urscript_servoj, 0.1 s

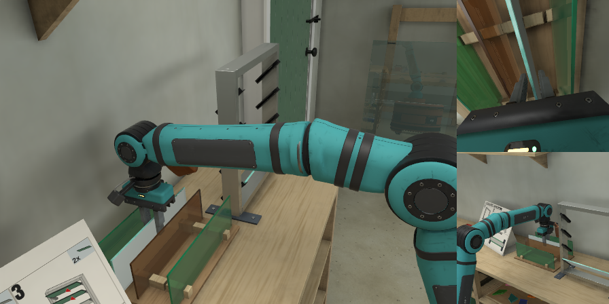R joints 13 16 82 0 82 88, 798 -166 83, 0 0 -100, 98 -19 0, 24. Camera 440 485 638, 22 -87 -45, -97 -22 -4
servoj([0.2215, 0.2707, 1.4362, -0.0007, 1.4319, 1.5411])
rq_move(200)

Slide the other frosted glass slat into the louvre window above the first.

rq_move(255)
